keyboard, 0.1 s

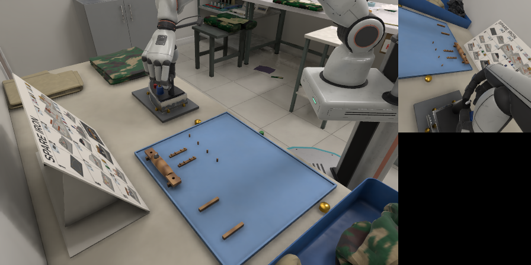R -119 451 857, 0 100 0, -25 -1 -97, 8, tips 20 45 155, 28 85 156, 9 63 99, -14 59 88, -30 57 79. Base. Camera 551, -1 61 79, 100 2 0

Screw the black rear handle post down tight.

> x2 thumb -2 -9 3 index -2 7 3
